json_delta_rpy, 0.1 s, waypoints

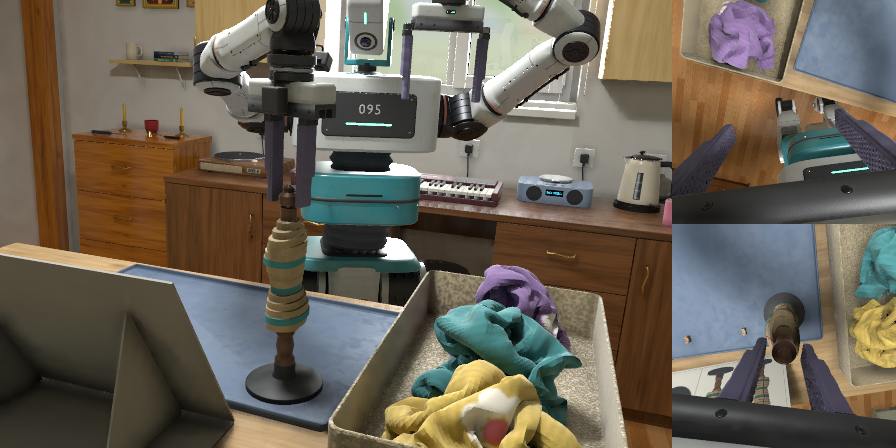R 597 -173 315, -1 0 -100, 67 74 0, 45. L 281 120 455, 0 0 -100, 0 -100 0, 128. Base. Camera 1515 -181 514, -96 8 -25, 8 100 4

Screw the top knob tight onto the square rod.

{"right": {"position": {"x": 0.8, "y": 0.3, "z": 1.0}, "rotation": {"roll": 0.0, "pitch": 0.0, "yaw": 21.6}}, "left": {"position": {"x": -0.2, "y": -0.3, "z": 0.5}}}
